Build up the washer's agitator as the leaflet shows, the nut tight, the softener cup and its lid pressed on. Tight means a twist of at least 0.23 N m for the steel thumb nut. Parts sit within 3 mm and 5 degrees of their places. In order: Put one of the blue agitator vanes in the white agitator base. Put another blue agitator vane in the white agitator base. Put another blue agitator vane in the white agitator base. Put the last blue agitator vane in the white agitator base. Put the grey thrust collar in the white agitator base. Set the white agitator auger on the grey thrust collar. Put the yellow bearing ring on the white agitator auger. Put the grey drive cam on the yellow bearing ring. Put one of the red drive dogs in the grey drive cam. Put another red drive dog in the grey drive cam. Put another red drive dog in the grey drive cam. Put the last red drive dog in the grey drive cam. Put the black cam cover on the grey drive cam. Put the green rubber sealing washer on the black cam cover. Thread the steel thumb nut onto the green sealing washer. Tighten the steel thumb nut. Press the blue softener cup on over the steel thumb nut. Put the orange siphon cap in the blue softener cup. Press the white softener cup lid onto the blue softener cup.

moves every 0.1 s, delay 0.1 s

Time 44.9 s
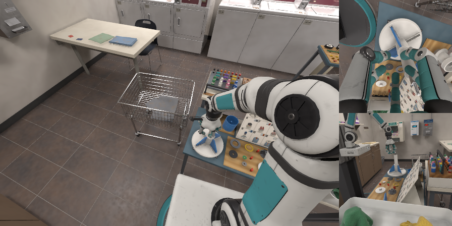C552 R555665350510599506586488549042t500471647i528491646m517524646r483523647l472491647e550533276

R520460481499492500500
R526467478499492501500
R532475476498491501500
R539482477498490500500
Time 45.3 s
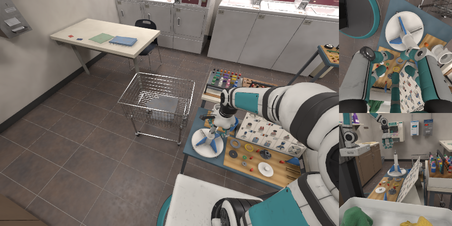C552 R566648341508600506578490562042t500471647i528491646m517524646r483523647l472491647e552528253

R545490477499489500500
R549497479499488500500
R552502482498487500500
R554506486498486500500
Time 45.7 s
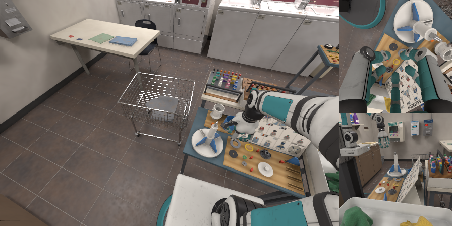C552 R587645332506600506565492575042t500471647i528491646m517524646r483523647l472491647e552528249

R555508489499485500500
R555510491499485500500
R555511491499484499500
R554512492499483500500
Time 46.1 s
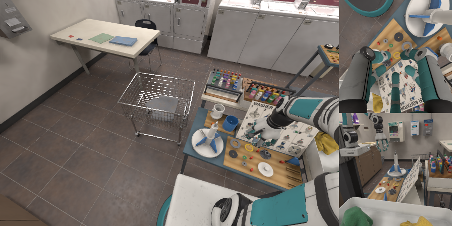C552 R607649328503600506548494587042t500471647i528491646m517524646r483523647l472491647e556528254

R553512493499483500500
R553513494500482500500
R554513496500481500500
R555513497500480500500
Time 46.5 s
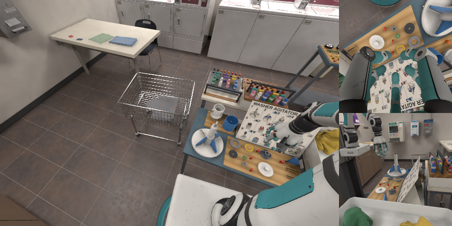C552 R630654325500600506523494597042t500471647i528491646m517524646r483523647l472491647e568531264

R554514498500480500500
R553516499500479500500
R551518501501478500500
R551519502501477500500
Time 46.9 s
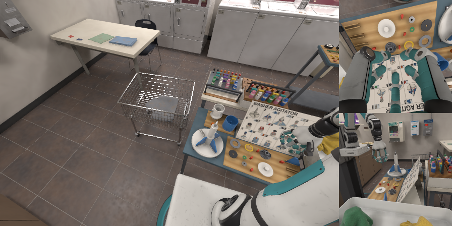C552 R657662325496600506486494599042t500471647i528491646m517524646r483523647l472491647e590542274

R552519501501477500500
R551520502502476500500
R548521502502475500500
R546523500502475500500
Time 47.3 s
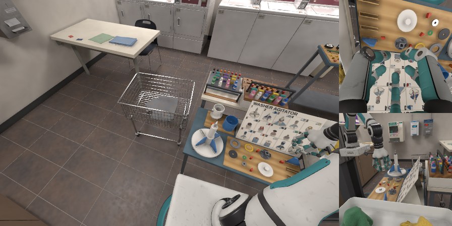C552 R677670326493600506455492589042t500471647i528491646m517524646r483523647l472491647e603552278

R544525498502474501500
R541530496503473501500
R536537494504473500500
R525539493504475500500
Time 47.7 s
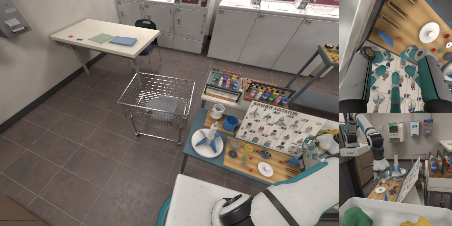C552 R696682325488599506424487564042t500471647i528491646m517524646r483523647l472491647e619572281

R513537493503478500500
R505530495502484500500
R500521497502492499500
R499511499501497499500
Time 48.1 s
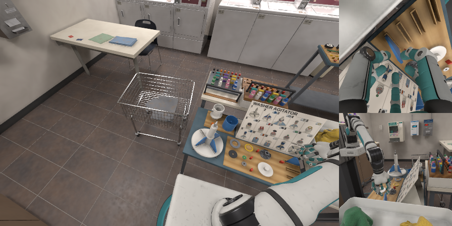C552 R702698322485599505409484538042t500471647i528491646m517524646r483523647l472491647e627589281

hold
hold
hold
hold
R498499499
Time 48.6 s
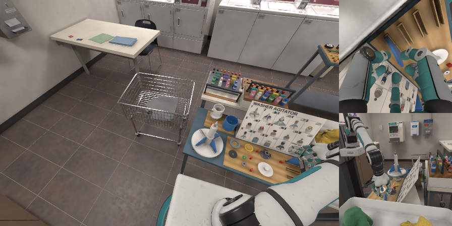C552 R701700322485599506408484537042t500471647i528491646m517524646r483523647l472491647e628591282

R497499500
hold
hold
R499500499
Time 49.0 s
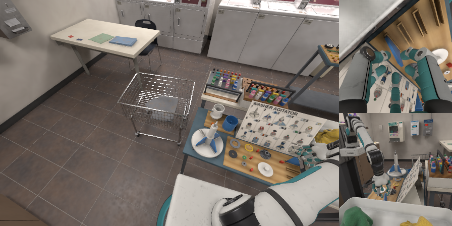C552 R701700323486599506408484537042t500471647i528491646m517524646r483523647l472491647e628590282

R499508499
R498518499
R498523498
R498522498
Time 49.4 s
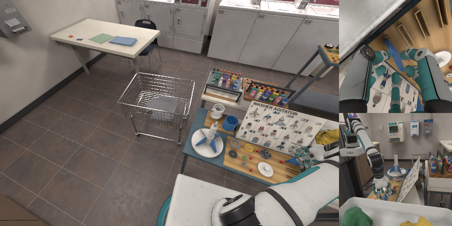C552 R701705322485599506408484537042t500471647i528491646m517524646r483523647l472491647e628593282

R499517499
R499510499
R499504499
hold
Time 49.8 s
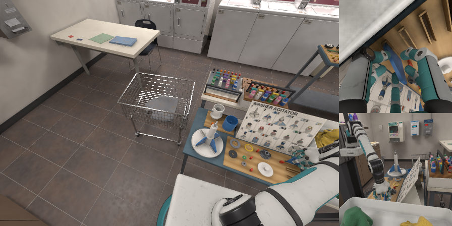C552 R701712322485599506408484537042t500471647i528491646m517524646r483523647l472491647e629598282

hold
Rt500502500i499500500m500499500r501499500l502501500
Rt500505500i495501500m498497500r503496500l505502500
hold
Rt500505500i495502500m498497500r503496500l505501500
Rt500505500i495502500m498497500r503496500l505501500
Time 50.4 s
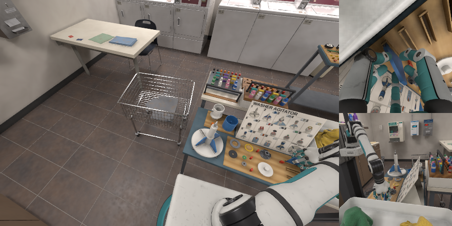C552 R701712322486599506408484537034t500476647i524492647m515521646r486520647l476493647e630599282

Rt500505500i495502500m498497500r503496500l505501500
Rt500505500i495502500m498497500r503496500l505502500
Rt500505500i495502500m498497500r503495500l505502500
Rt500505500i495502500m498497501r503495500l505502500
